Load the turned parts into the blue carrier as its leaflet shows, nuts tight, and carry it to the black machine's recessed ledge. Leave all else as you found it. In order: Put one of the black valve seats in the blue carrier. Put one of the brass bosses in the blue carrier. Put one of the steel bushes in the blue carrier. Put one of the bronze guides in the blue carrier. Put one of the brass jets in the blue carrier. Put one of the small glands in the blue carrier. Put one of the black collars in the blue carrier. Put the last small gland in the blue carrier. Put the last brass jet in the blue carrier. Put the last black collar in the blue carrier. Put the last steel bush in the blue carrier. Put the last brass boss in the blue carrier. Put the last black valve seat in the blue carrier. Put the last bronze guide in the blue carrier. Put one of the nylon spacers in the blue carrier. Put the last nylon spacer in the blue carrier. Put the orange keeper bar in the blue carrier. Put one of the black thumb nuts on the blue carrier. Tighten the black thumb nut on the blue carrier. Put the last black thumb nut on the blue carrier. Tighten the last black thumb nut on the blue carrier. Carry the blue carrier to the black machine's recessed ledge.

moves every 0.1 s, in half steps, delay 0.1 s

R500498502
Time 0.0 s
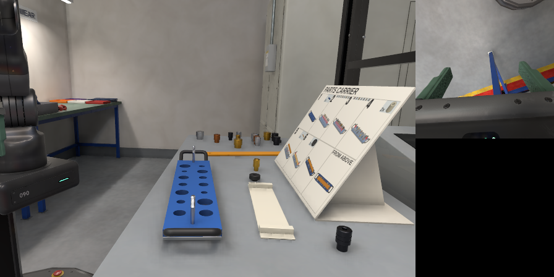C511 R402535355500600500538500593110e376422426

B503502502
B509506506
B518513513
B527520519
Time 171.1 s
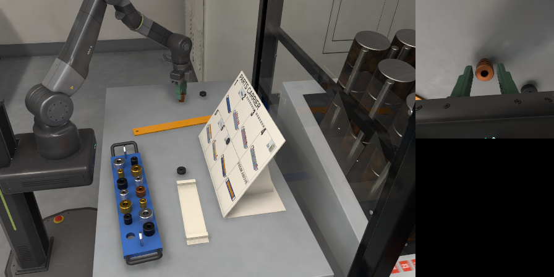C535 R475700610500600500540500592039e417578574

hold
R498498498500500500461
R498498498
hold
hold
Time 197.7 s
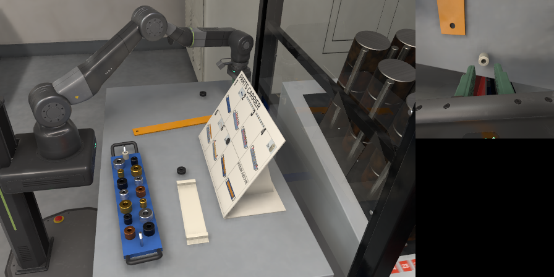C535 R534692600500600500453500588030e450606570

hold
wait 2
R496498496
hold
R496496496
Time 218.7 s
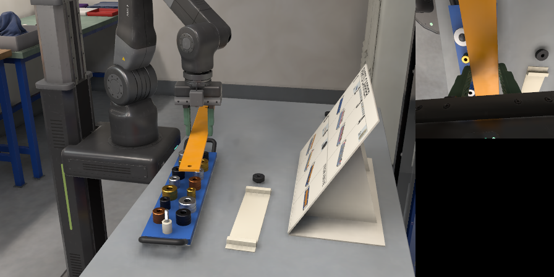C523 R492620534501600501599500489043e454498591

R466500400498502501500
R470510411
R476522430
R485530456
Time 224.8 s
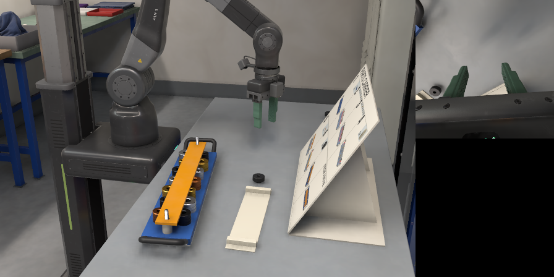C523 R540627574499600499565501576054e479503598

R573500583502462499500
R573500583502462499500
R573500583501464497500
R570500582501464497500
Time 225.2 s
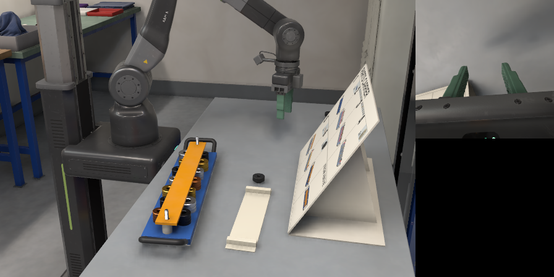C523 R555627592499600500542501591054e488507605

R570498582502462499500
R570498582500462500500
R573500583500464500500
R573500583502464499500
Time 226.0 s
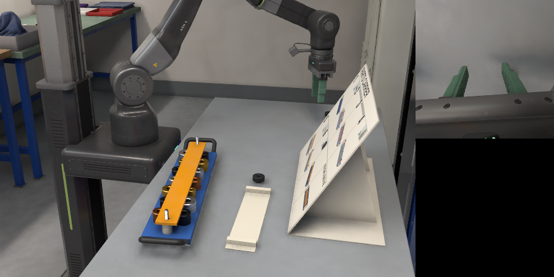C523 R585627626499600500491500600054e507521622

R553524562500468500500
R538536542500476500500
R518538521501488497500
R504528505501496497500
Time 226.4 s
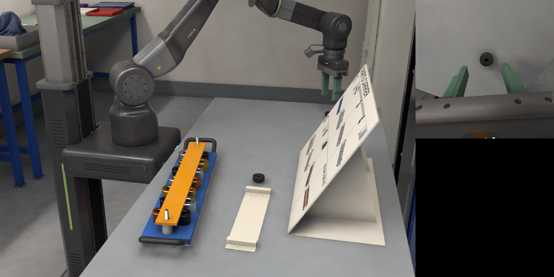C523 R599632642499600499465500594054e517532630

R498512501
hold
R499498498
hold
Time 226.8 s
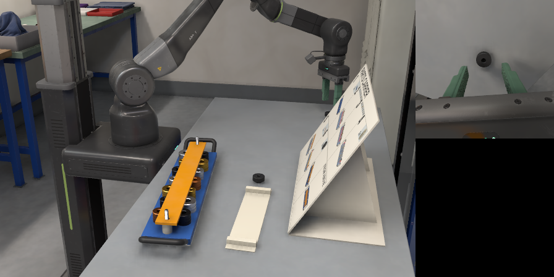C523 R600636642500600500463500593054e518534631

hold
hold
R496496495
hold
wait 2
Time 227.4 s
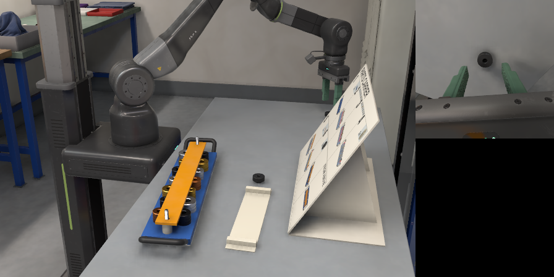C523 R599636642500600500463500593054e518533630

R496514499
R496530499
R496540499
R497540497
R497532497
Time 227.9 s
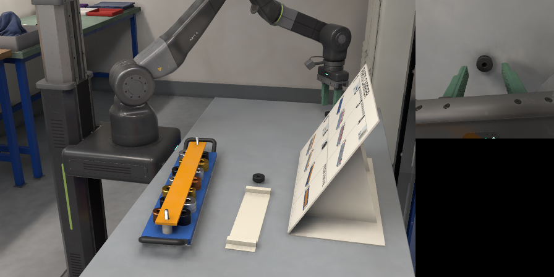C523 R599641642500600500463500593054e520535631

R497522499
hold
R497502499
hold
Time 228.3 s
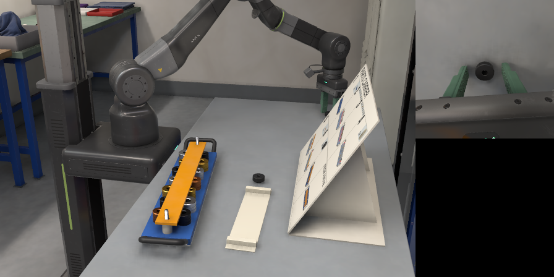C523 R599647642500600500463500593054e521538632

hold
R497498499500500500460
R497498499500500500460
R499498498500500500460
hold
R497498499500500500460
R497498499500500500471
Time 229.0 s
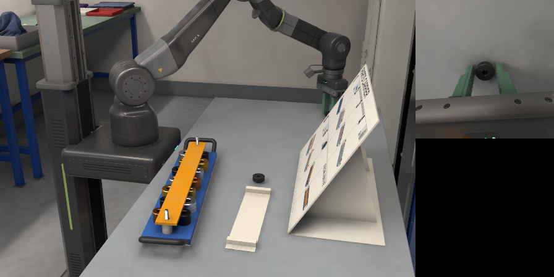C523 R599647642500600500463500593029e522538632

hold
hold
R498484501
R498458501
R497428499502498499500
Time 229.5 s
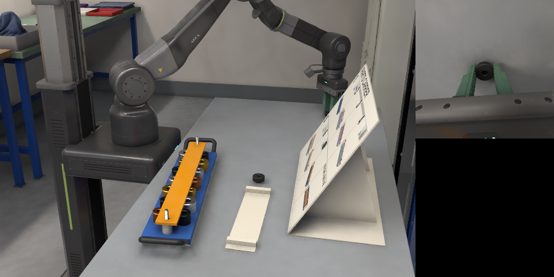C523 R599646642500600500463500593028e521537631

R497404497502496499500
R485396488500488500500
R466404474498474501500
R440428455500464500500
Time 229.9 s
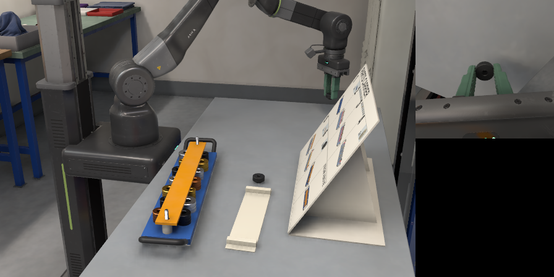C523 R598628641500600500459500591028e515529629

R423462440500462500500
R414484432500462500500
R411496431499462503500
R409498430499462503500
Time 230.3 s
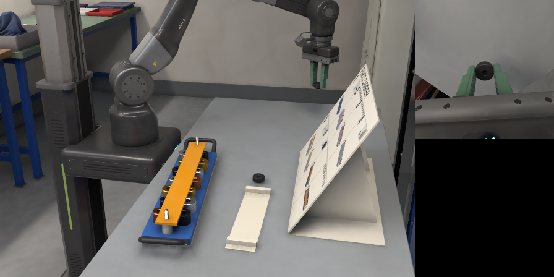C523 R583618629501600500436500577028e501516621

R409498430500462500500
R409498430500462500500
R409498432500462500500
R411498431498462501500
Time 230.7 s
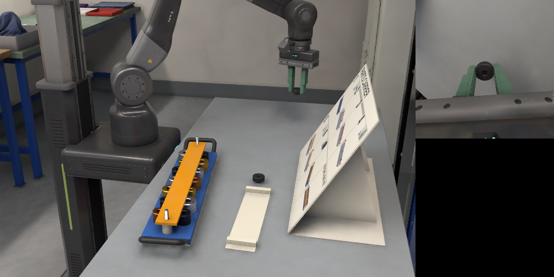C523 R564618614500600500417500555028e487507613

R411498431498462501500
R409498432500462500500
R409498432501462502500
R410498429498462501500
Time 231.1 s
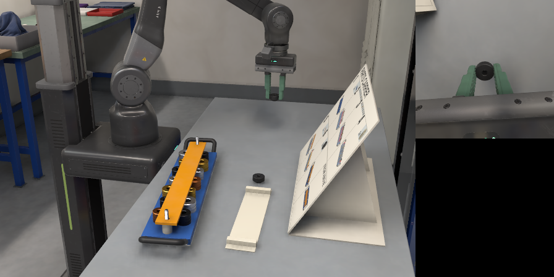C523 R545618600501600501404500529028e473501607

R411500431498462501500
R411498431498460501500
R411498431498460501500
R411500431498462501500
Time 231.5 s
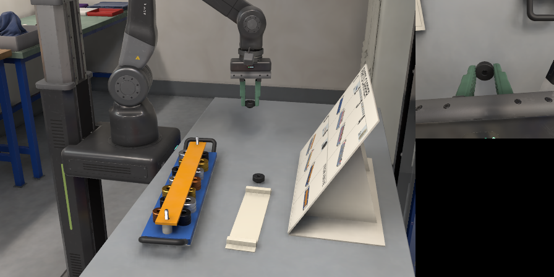C523 R528618586500600501400500505028e459498602

R411500431499462503500
R411498431499462503500
R413498430500462500500
R419508437500464500500
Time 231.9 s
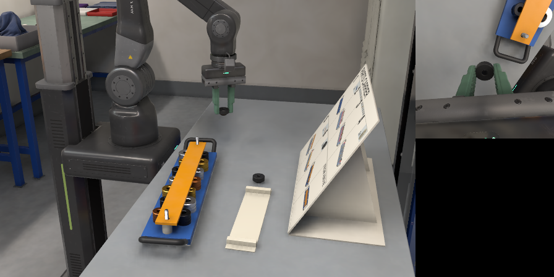C523 R507618570500600501404500472028e447496601

R431524445498466501500
R453536461496474501500
R476540479499486503500
R493532492499494503500
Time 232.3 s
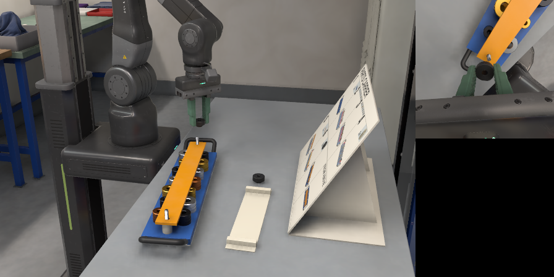C523 R492622558501600500414501450028e445496601

R499516498
R500502500
hold
hold
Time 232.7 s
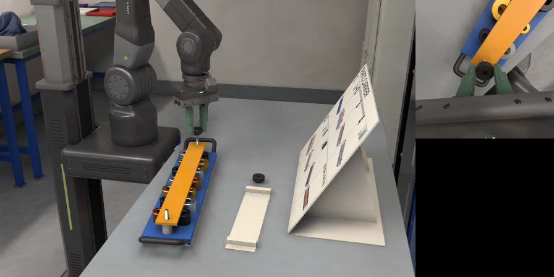C523 R491627557500600500415500447028e449497599

hold
hold
R503502501
hold
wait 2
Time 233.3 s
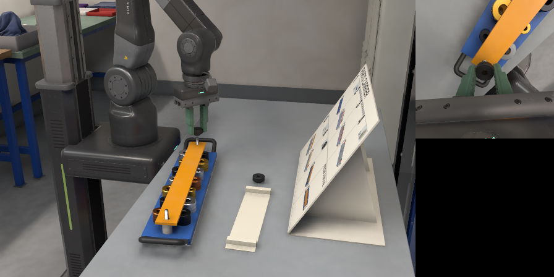C523 R491627557500600500415500448028e450497598

hold
R501502502
R501504502
R499506503
R498508501
R500508500
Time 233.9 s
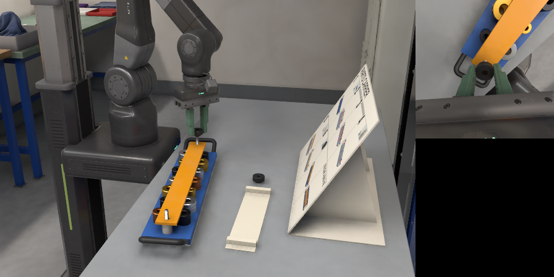C523 R491627557500600500415500448028e450497598

R500508500
R500508500
R500508500
R500508500
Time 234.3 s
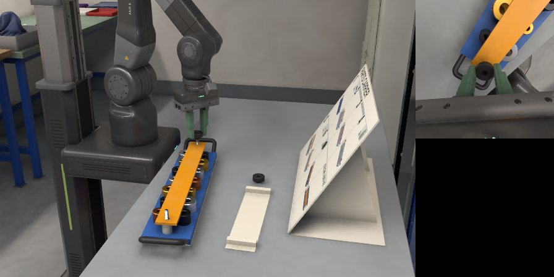C523 R491629557500600500415500448028e452497597

R501508502
R501508502
R500508500
R500508500
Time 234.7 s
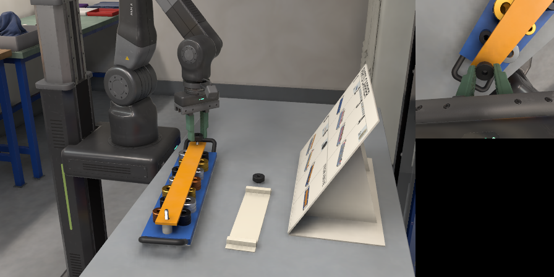C523 R491631557499600500415500448028e454497596

R500508500
hold
R500500500
hold
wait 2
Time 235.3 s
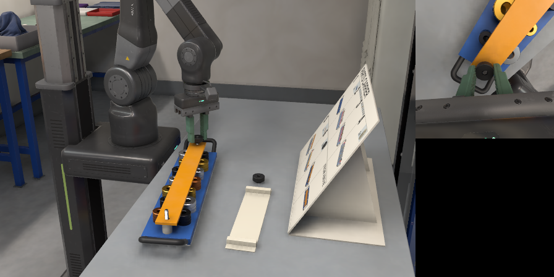C523 R491633557500600500415500447028e456498595

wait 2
R500500500500544500500
R500500500500586500500
R500500500500602500500
R500500500498604501500
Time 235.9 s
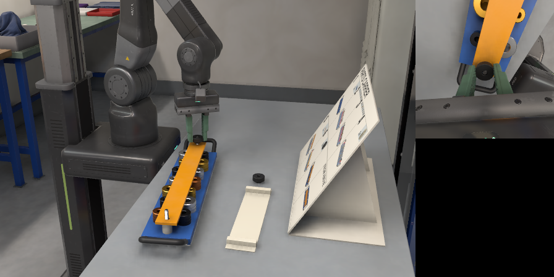C523 R491633557500600500401500485028e456498595

R500500500498606501500
R500500500500606500500
R500500500500604500500
R500500500498604501500
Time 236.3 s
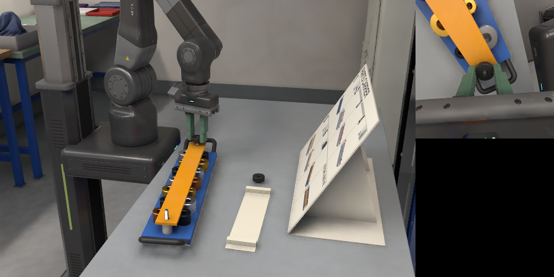C523 R491633557500600500420500560028e456498595

R500500500498604501500
R500500500498604501500
R500500500498604501500
R500500500498606501500
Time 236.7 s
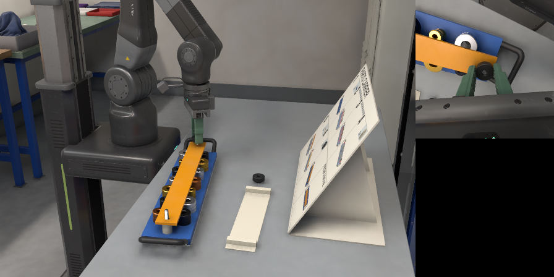C523 R491633557500600500485500599028e456498595

R500500500498606501500
R500500500498604501500
R500500500498604501500
R500500500498604501500
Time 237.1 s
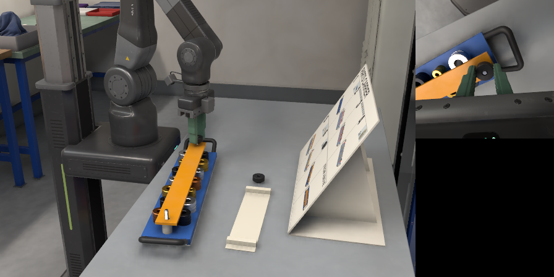C523 R491633557500600500559500581028e456498595

R500500500498604501500
R500500500498606501500
R500500500499606503500
R500500500499604503500
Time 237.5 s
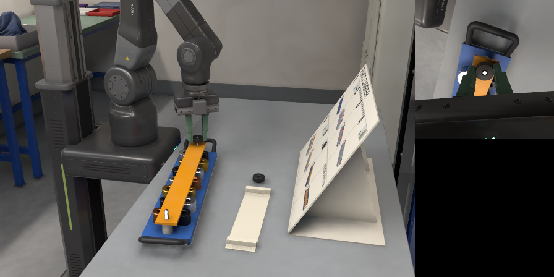C523 R491633557500600500599500516028e456498595

R500500500501604502500
R500500500500604500500
R500500500500604500500
R500500500500606500500
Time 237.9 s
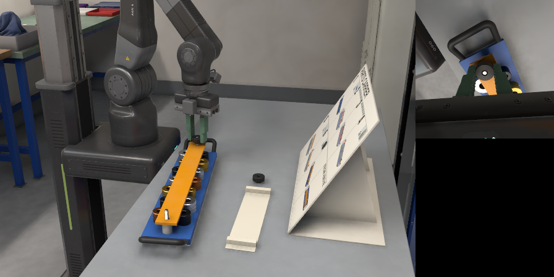C523 R491633557500600500582500442028e456498595

R500500500500606500500
R500500500500604500500
R500500500500604500500
R500500500500598500500
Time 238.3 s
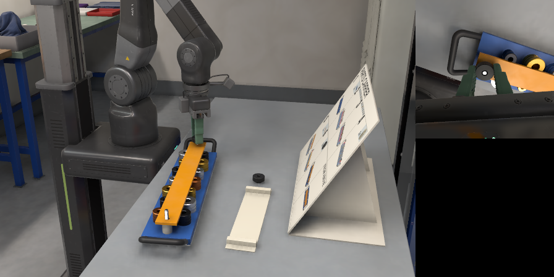C523 R491633557500600500517500401028e456498595

R500500500500562500500
hold
hold
hold
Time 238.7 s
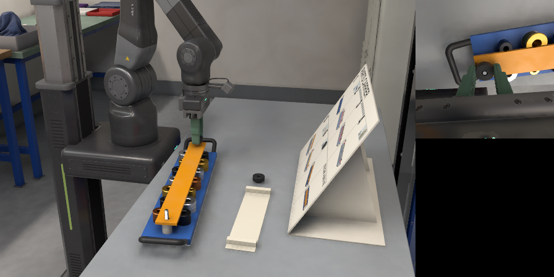C523 R491633557500600500480500402028e456498595

R500500500500500500514
R500500500500500500510
hold
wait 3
R498500501500476500500
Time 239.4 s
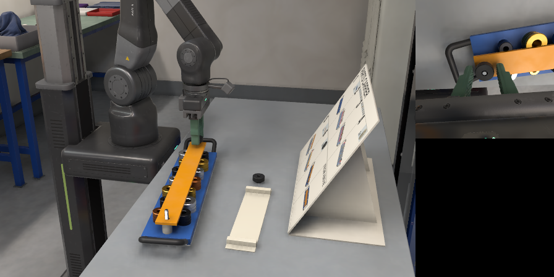C523 R491633557500600500480500402038e456498595

R498500501500434500500
R501500502500402500500
R501500502500392500500
R500500500500392500500
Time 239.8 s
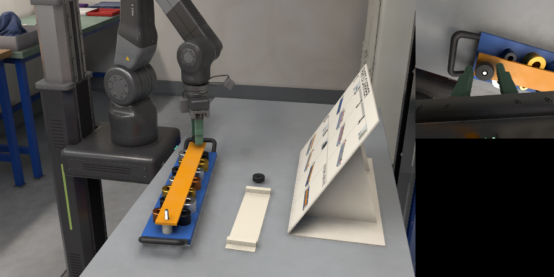C523 R491633557500600500532500405038e456498595

R500498500500392500500
R500498500500390500500
R498500501500390500500
R498500501500392500500
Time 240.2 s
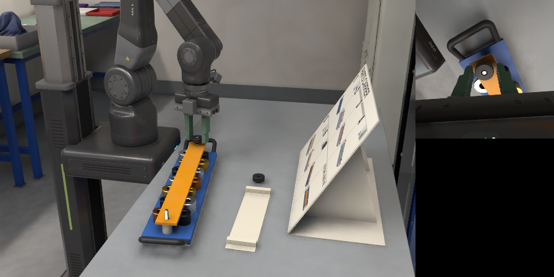C523 R491633557500600500591500458038e456498595

R501500502500392500500
R501500502500392500500
R500500500500392500500
R500500500500390500500
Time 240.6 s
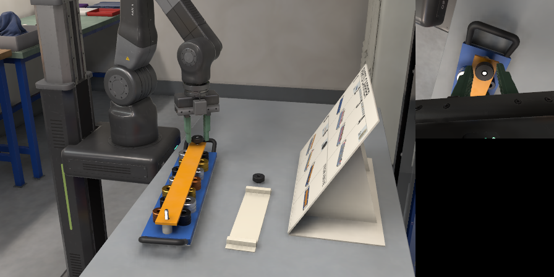C523 R491633557500600500593500537038e456498595

R500500500500390500500
R500500500500392500500
R500498500500392500500
R500498500500392500500
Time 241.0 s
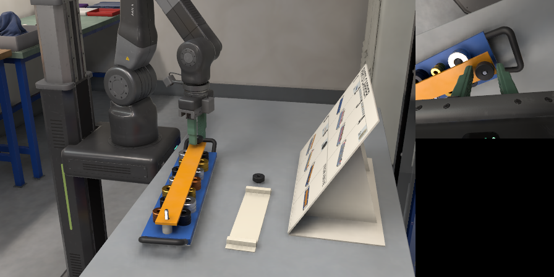C523 R491633557500600500537500593038e456498595

R498500501500392500500
R498500501500390500500
R501500502500390500500
R501500502500392500500
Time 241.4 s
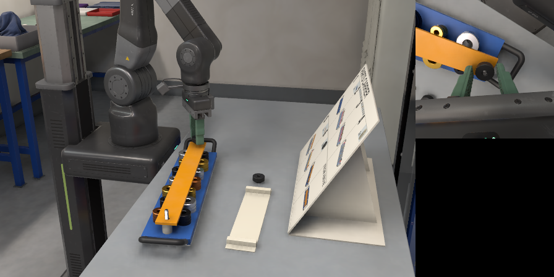C523 R491633557500600500458500591038e456498595

R500500500500392500500
R500500500500392500500
R500500500500392500500
R500498500500390500500
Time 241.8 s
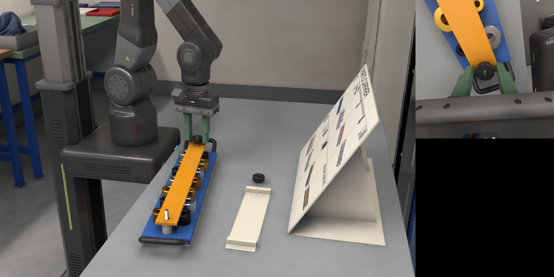C523 R491633557500600500405500532038e456498595

R500498500500390500500
R498500501500392500500
R498500501500392500500
R500500500500416500500
